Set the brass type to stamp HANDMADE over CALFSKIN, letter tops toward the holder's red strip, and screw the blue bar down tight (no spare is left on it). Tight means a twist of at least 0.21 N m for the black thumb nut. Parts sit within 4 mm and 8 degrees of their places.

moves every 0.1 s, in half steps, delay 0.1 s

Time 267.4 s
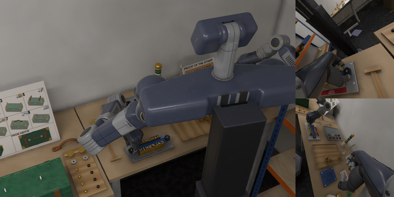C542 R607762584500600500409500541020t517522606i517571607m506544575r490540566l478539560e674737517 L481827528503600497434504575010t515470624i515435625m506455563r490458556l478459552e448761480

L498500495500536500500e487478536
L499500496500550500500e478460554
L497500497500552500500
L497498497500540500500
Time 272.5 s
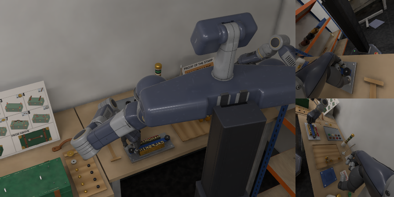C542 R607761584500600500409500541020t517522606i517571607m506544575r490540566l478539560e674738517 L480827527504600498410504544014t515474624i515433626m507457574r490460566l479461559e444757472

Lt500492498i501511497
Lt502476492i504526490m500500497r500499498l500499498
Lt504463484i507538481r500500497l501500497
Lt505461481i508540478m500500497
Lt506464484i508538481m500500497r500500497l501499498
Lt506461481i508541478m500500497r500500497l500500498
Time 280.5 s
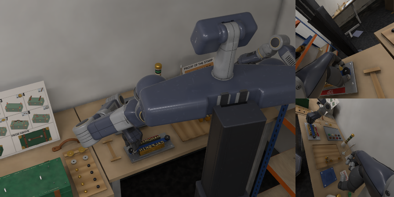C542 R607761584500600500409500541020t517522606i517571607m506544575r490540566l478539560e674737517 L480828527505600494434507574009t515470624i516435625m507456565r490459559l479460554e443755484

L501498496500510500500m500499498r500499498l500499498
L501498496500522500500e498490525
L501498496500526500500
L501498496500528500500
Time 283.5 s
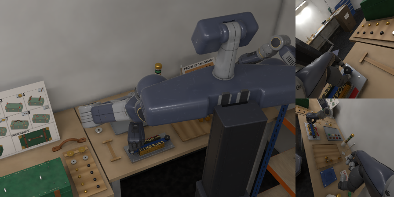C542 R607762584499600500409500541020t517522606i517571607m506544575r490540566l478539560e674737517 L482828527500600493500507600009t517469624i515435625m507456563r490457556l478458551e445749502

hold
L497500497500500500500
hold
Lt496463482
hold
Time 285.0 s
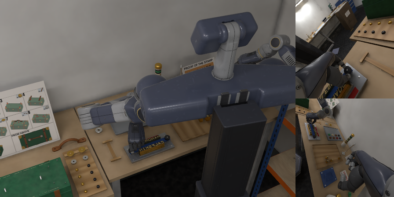C542 R607762584500600500409500541020t517522606i517571607m506544575r490540566l478539560e674737517 L482828528501600495496505600008t517469624i515435625m507456563r490457556l478458551e444749500

Lt500501500i500499500
Lt499502500i500498500
Lt499503500i500497500
Lt499503500i500497500
Lt499508500i501494500m500501505r500501502l500500502
Lt498509500m500501507r500502506l500500503
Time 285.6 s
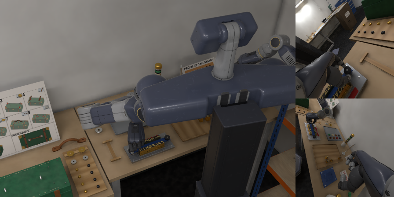C542 R607761584500600500409500541020t517522606i517571607m506544575r490540566l478539560e674737517 L482828528501600495497505600014t517472624i515431625m507456563r490457556l478458551e444749501

Lt498506500i500499500m500502507r500502505l500501503
Lt499502500m499500506r500503505l501502506
Lt500499500m499500504r500502504l501503504
L494500498496484501500l501501504
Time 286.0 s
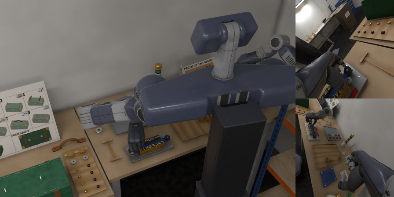C542 R607761584500600500409500541020t517522606i517571607m506544575r490540566l478539560e674737517 L482828527501600495497505600022t515480624i515427625m507457571r490460561l478459555e445749501

L489502496496460501500m500499502r500500502
L491502495497444501500
L495500496500440500500r500499501l500500501
L499498497502460501500r500499501
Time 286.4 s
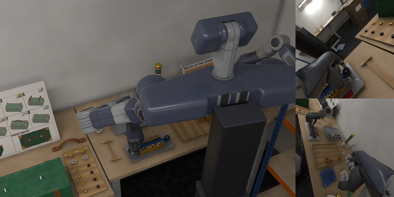C542 R607762584500600500409500541020t517522606i517571607m506544575r490540566l478539560e674737517 L480828527502600493472508596022t515479624i515428625m506457574r490461565l479461559e444752496

Lr500499501
L501500498500498500500
L500500500
hold
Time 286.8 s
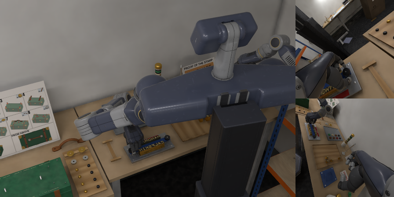C542 R607761584500600500409500541020t517522606i517571607m506544575r490540566l478539560e674737517 L480828527503600493456507589022t515479624i515428625m506456574r490460566l479461560e444753491

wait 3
L499498497
hold
hold
Lt499498500i500503500
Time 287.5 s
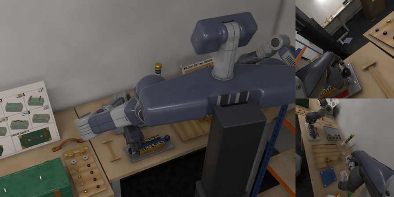C542 R607761584500600500409500541020t517522606i517571607m506544575r490540566l478539560e674737517 L480828527503600493456507589022t515479624i515428625m506456574r490460566l479461560e444753491

Lt499496500i500505500
Li500505500
Lt500497501i500505500
Lt500497501i500505500
Lt500497500i500505500
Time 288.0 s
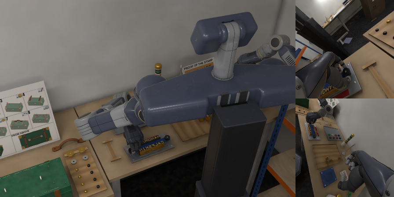C542 R607761584500600500409500541020t517522606i517571607m506544575r490540566l478539560e674737517 L480828527503600493456507589016t515475624i515432626m506456574r490460566l479461560e444753491

Lt500495500i500500499
L498500499t501493498i501507498
Lt502478493i503522492m500500498r500500498l500500498
Lt504465485i506536484m500500497r500500497
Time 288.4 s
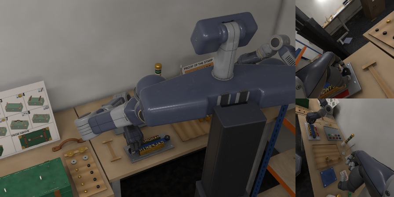C542 R607761584500600500409500541020t517522606i517571607m506544575r490540566l478539560e674737517 L480828527503600493456507589012t515472624i515433625m506456574r490460566l479461560e444753491

Lt505461481i509541479m500500497l501500497
Li508540479m500500497r500500497
Lm500500497r500500497l501499497
Lm500500497
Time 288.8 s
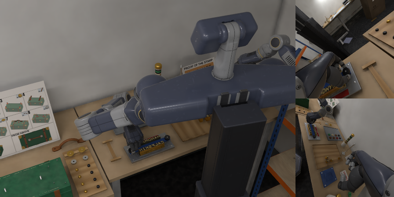C542 R607761584500600500409500541020t517522606i517571607m506544575r490540566l478539560e674737517 L480828527503600493456507589010t516470624i515435625m506456571r490460562l479461557e444753491

Lt504463482m500500497r500500497l500500498
Lm500500497l500500498
Lm500500497r500499497l500500498
hold
Lm500500497l500499498
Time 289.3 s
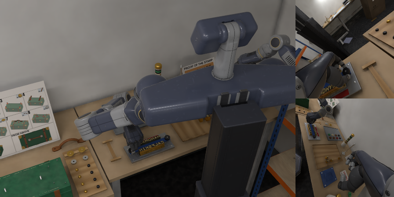C542 R607761584500600500409500541020t517522606i517571607m506544575r490540566l478539560e674737517 L480828527503600493456507589010t516470624i515435625m506456566r491459558l479460553e444753491

Lr499499498
hold
L499498497500502500500
L501498498500510500500m500499499r500498499l500499499
L501498498500522500500e498488523
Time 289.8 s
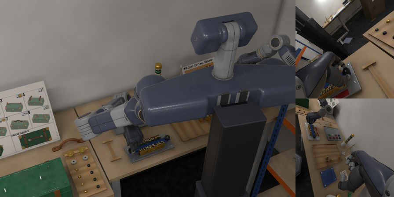C542 R607761584500600500409500541020t517522606i517571607m506544575r490540566l478539560e674737517 L480828527503600493457507590010t516470624i515435625m507456563r490458556l478459551e444753491

L499498497500526500500
L499500497500526500500
L499498497500528500500
L497498497500528500500t499463482
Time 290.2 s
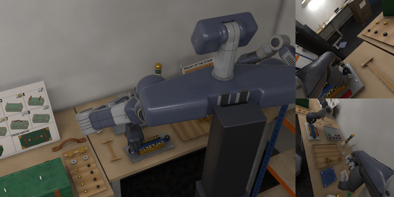C542 R607762584500600500409500541020t517522606i517571607m506544575r490540566l478539560e674737517 L480828527502600493474507596010t520470624i515435625m507455563r490457555l478458551e444751496

L497500497500518500500
hold
hold
Lt497463482i508540478
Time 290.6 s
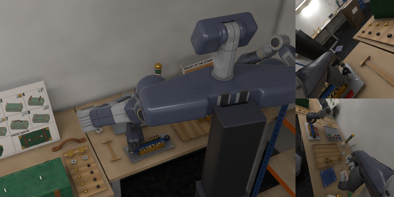C542 R607761584500600500409500541020t517522606i517571607m506544575r490540566l478539560e674737517 L480828527501600493484507598010t520470624i515435625m507455563r490457555l478458551e444750498

L501498498
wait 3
L501498498500510500500t497463482i508541478
L501498498500518500500
L503498499500522500500
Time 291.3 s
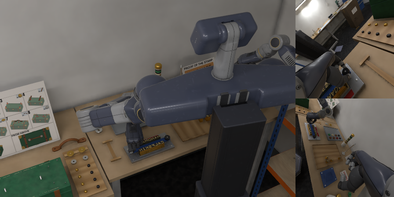C542 R607761584500600500409500541020t517522606i517571607m506544575r490540566l478539560e674737517 L480828527501600493487507599010t519469624i515435625m507455563r490457555l478458551e444750499

L503498497500522500500
L503498497500522500500t495464482
L503498497500520500500
L503498497500514500500
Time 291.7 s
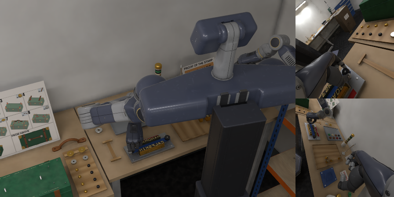C542 R607761584500600500409500541020t517522606i517571607m506544575r490540566l478539560e674737517 L480828527499600493502507600009t520469624i515435625m507455563r490457555l478458551e445749501

hold
hold
Lt494464482
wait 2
Lt496481493i504523492
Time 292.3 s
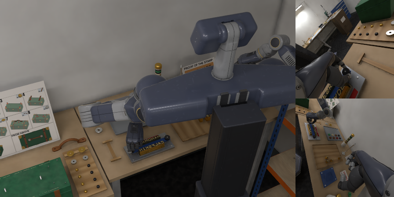C542 R607761584500600500409500541020t517522606i517571607m506544575r490540566l478539560e674737517 L480828527499600493507507599010t519469624i515435625m507455563r490457555l478458551e445749502

Lt501500500i500501500
Lt500501500i500498500
Lt500502500i500497500
Lt499502500i500496500
Lt497507500i500494500m500501503r500501502l500501501
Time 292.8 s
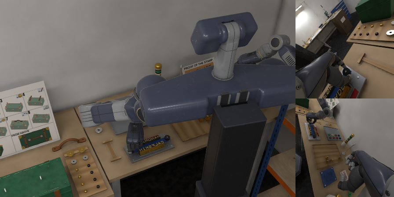C542 R607761584500600500409500541020t517522606i517571607m506544575r490540566l478539560e674737517 L480828527499600493508507599014t520473624i515432625m507455563r490457555l478458551e445749503

Lt496507500i500496500m500501506r500504504l501503503
Lt496505500i500499500r500501505l500501504
Lt497501500m500500506r500501504l500501503
Lm500500506r500500506l500501506
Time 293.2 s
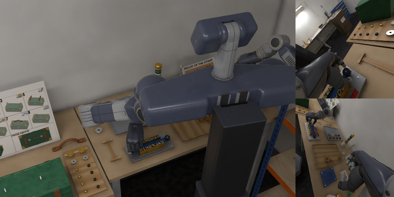C542 R607761584500600500409500541020t517522606i517571607m506544575r490540566l478539560e674737517 L480828527499600493508507599022t516479624i515428625m507456568r490459560l478460554e445749503

L498500499500484500500
L498500499500456500500r500501504e494508475
L499500497501436498500m500500502r500500502
L499500497501430498500
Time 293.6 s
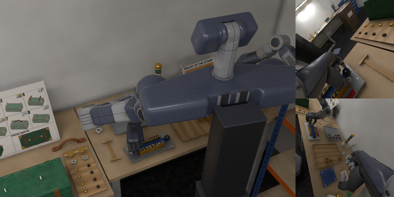C542 R607761584500600500409500541020t517522606i517571607m506544575r490540566l478539560e674737517 L480828527500600493486507599021t515479624i515428625m507456573r490460565l478461559e444750500

L501500498500446500500
L501498498500474500500
hold
L500500500
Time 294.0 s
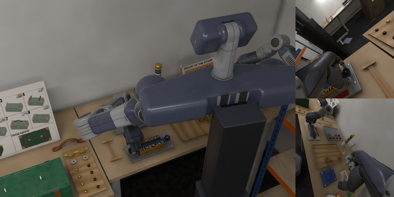C542 R607761584500600500409500541020t517522606i517571607m506544575r490540566l478539560e674737517 L480828527503600493456507589021t515479624i515428625m507456574r490460566l478461559e444753491

hold
hold
Lt500495500i500505500
hold
Li500505500
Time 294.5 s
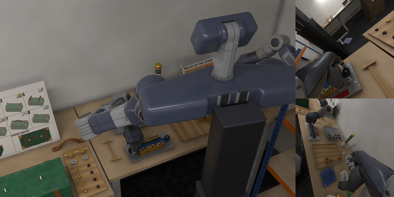C542 R607761584500600500409500541020t517522606i517571607m506544575r490540566l478539560e674737517 L480828527503600493456507590020t515478624i515429625m507456574r490460566l478461559e444753491

Lt499496500i500506500
Lt499496500i500501500
Lt500496500
Lt501493498i502510497m500500499
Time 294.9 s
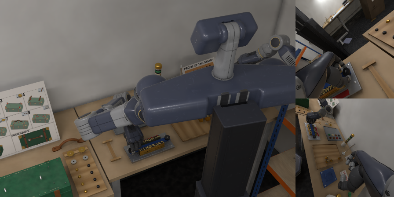C542 R607761584500600500409500541020t517522606i517571607m506544575r490540566l478539560e674737517 L480828527503600493456507590013t515473625i515433626m507456574r490460566l478461559e444753491

Lt502478493i504526491m500500497r500500498l501499498
Lt504465484i507538482r500500497
Lt504462482i508540479m500500497l501499497
Lt504462481m500500497r500500497
Lt504462482m500500497r500500497l500500498
Li508540479m500500497l500500498
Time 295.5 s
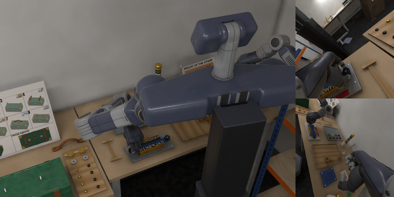C542 R607761584500600500409500541020t517522606i517571607m506544575r490540566l478539560e674737517 L480828527503600493456507590010t516470624i515435625m507456571r490460563l479460556e444753491

Lt504463482m500500497r500500497l500500498
hold
Lm500500497r500499497l500499498
hold
L499498497500506500500m500500497r500499498l500499498
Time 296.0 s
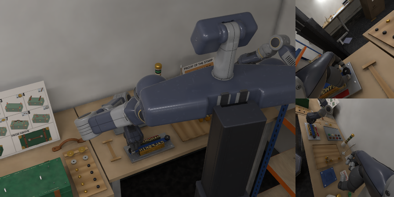C542 R607761584500600500409500541020t517522606i517571607m506544575r490540566l478539560e674737517 L480828527503600493456507590010t516470624i515435625m507456566r490460559l479460554e444753491

L499498497500518500500
L499498497500526500500m500499498r499499499e499488525
L499498497500526500500
L499498497500526500500
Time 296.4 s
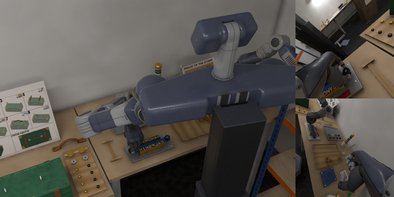C542 R607762584500600500409500541020t517522606i517571607m506544575r490540566l478539560e674737517 L480828527503600493466507594010t518470624i515435625m507456563r490459557l478459552e444752494

L497498497500528500500t500463482r500499499l500499499
L497498497499522502500
L495498496499512502500
hold
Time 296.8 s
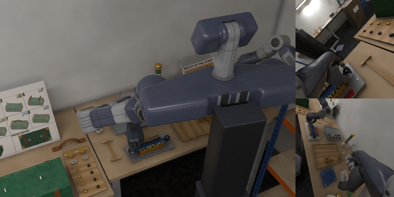C542 R607762584500600500409500541020t517522606i517571607m506544575r490540566l478539560e674737517 L481828527501600493483507598010t522470624i515435625m507455563r490458556l478458551e444751498

Lt495463482
hold
hold
L495498496500510500500
L497498497500518500500
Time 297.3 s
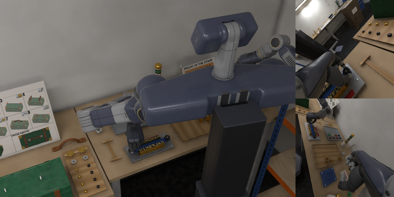C542 R607762584500600500409500541020t517522606i517571607m506544575r490540566l478539560e674737517 L480828527501600493485507599010t520470624i515435625m507455563r490457556l478458551e444751498

L503498499500522500500
L503498499500522500500t496464482i508541478
L503498497500522500500
L503498497500522500500
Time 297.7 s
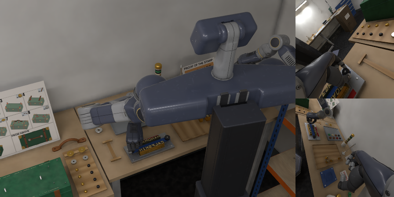C542 R607761584500600500409500541020t517522606i517571607m506544575r490540566l478539560e674737517 L480828527500600493500507600009t520469624i515435625m507455563r490457556l478458551e445750501

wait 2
L501498496500502500500
hold
Lt494464482
L501498498
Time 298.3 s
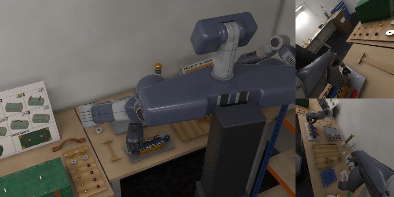C542 R607761584500600500409500541020t517522606i517571607m506544575r490540566l478539560e674737517 L480828527499600493508507599010t519469624i515435625m507455563r490457556l478458551e445749503

Lt498472489i506533485
Lt498490497i502512497
Lt500501500i500499500
Lt499502500i500498500
Lt499503500i500497500
Lt499503500i500496500
Lt497507500i500494500m500501505r500500503l500502503
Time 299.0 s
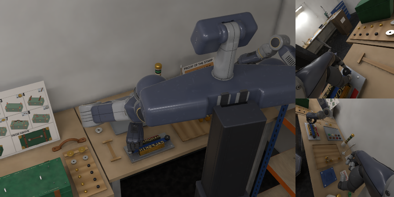C542 R607761584500600500409500541020t517522606i517571607m506544575r490540566l478539560e674737517 L480828527499600493508507599014t520473624i515432625m507455563r490457556l478458551e445749503

Lt496505500i500496500m499501506r500501504l500501503
Li500499500m499500506r500502507l501502506
Lm499500506r500501504l501501503
Lm500500502r500500504l501502504
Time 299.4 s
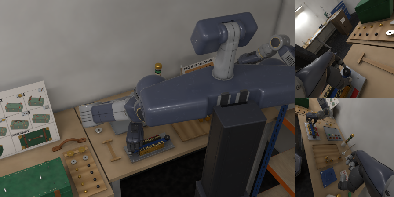C542 R607761584500600500409500541020t517522606i517571607m506544575r490540566l478539560e674737517 L480828527499600493508507599022t517478624i515427626m506456568r490459560l478459554e445749503

Lt499500501m500500502r500500502
L499494497503500499500m500500502r500500502l500501502e497490503
L501476498509498499500t499500500r500500502l500500502e482470498
L509456499513494498500m500500502r500500502e474458497
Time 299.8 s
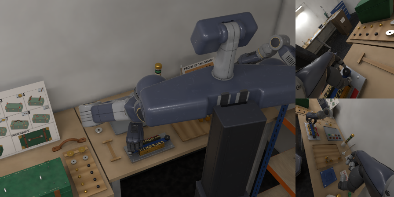C542 R607761584500600500409500541020t517522606i517571607m506544575r490540566l478539560e674737517 L480827527499600493509507599022t516479625i515427626m506456571r490459564l479461558e445748503

L541458515511480500500m500500502e494482511
L575470533504462499500r500501501e522514527
L600484547501442498500e537534533
L610492550501432498500e540540529
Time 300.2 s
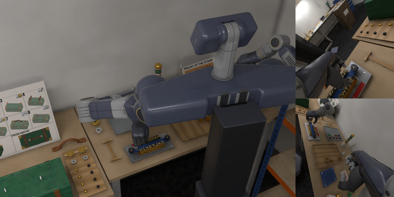C542 R607761583500600500409500541020t517522606i517571607m506544575r490540566l478539560e674737517 L489819531500600500493500600022t515479624i515428626m506457574r490459566l478461560e444745505

L605496546500432500500e539538522
L593498542500438500500e534530517
L577500534501452498500e534530512
L562504529501466498500e531530509
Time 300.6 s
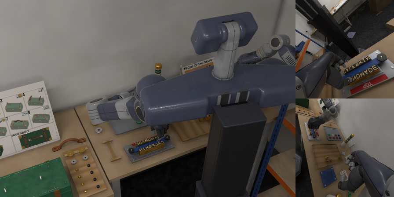C542 R607762584500600500409500541020t517522606i517571607m506544575r490540566l478539560e674737517 L511818542499600499447500585022t515479624i515428626m506457574r490460566l478461560e452752511

L546510521503478499500
L529514513503488499500
L513510505
hold
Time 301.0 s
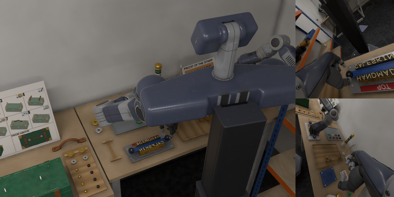C542 R607762584500600500409500541020t517522606i517571607m506544575r490540566l478539560e674737517 L522820547500600500432500574022t515479624i515428626m506457574r490460566l478461560e458757513

hold
hold
L499508502495498496500
L500518506491498490500
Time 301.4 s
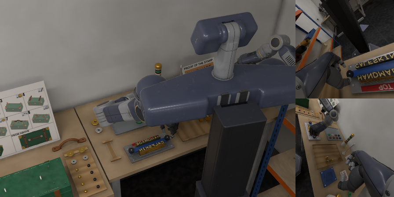C542 R607761584500600500409500541020t517522606i517571607m506544575r490540566l478539560e674737517 L522821547500600500432500573022t515479624i515428626m506457574r490460566l478461560e458757513

L499524504493498491500
L498524499
L499520497500500500500
L499516497
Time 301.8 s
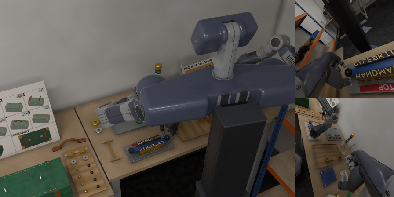C542 R607762584500600500409500541020t517522606i517571607m506544575r490540566l478539560e674737517 L522825548505600495431507572022t515479624i515428626m506457574r490460566l478461560e460759513

hold
hold
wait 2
Lt500496500i500505500
Li500506500
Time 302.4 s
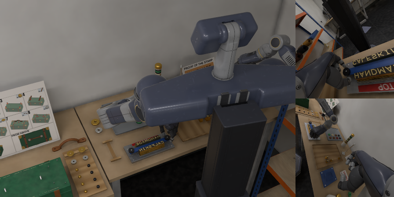C542 R607762584500600500409500541020t517522606i517571607m506544575r490540566l478539560e674737517 L522827548505600495431507572022t515479624i515428626m506457574r490460566l478461560e461760513

Lt500496500i500506500
Lt500496500i500506500
Lt500496500i501506500
Li500502499
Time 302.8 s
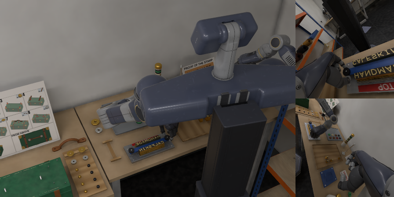C542 R607762584500600500409500541020t517522606i517571607m506544575r490540566l478539560e674737517 L522827548505600495431507572014t515474624i515433626m506456574r490460566l478461560e461760513

Lt500493498i501510497r500500499
Lt502478493i504525491m500500497r500500497l501499498
Lt504464484i507537482
Lt504462482i508540479m500500497r500500497l501499497
Lt504461482m500500497r500500497
Lt504462482m500500497r500500497l500500498
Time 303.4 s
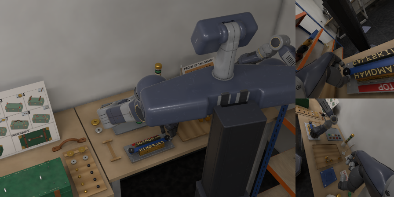C542 R607762584500600500409500541020t517522606i517571607m506544575r490540566l478539560e674737517 L522827548505600495431507572010t516471624i515436625m506456572r490460563l479460557e461760513

Lm500500497r500500497l500500498
Lm500500497r500500497l500500498
hold
Lm500500497r500499497l500499498
hold
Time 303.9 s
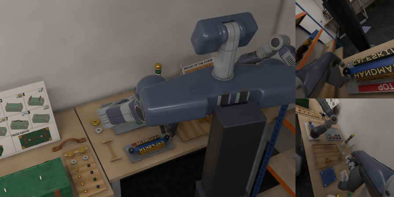C542 R607762584500600500409500541020t517522606i517571607m506544575r490540566l478539560e674737517 L522827548505600495431507572010t516471624i515436625m506456566r490459558l479460553e461760513

Lm500500497l500499498
hold
Lm500499498r499499499l500499498
hold
L499500497500502500500
L501500498500512500500r500498499
L501498498500522500500
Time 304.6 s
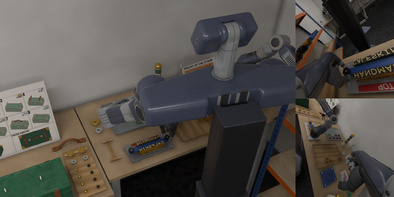C542 R607762584500600500409500541020t517522606i517571607m506544575r490540566l478539560e674737517 L522828548505600495432507573010t516471624i515436625m506455563r490458556l478458551e461760513

L501498498500526500500
L499500497500526500500
L499500496500526500500e514484526
L498498495500526500500
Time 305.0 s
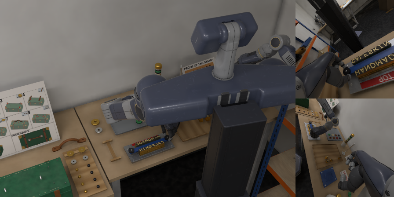C542 R607762584500600500409500541020t517522606i517571607m506544575r490540566l478539560e674737517 L523828548504600494447507585010t518471624i515436625m506455563r490457556l478458551e464758518

L497498497500516500500
L499500497500506500500t500463482i508540478
hold
hold
